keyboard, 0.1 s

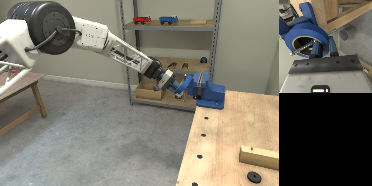R 171 504 961, 76 58 -29, -54 81 21, 21. Camera 1425, -3 47 88, 100 6 0

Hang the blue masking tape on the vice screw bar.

> z15
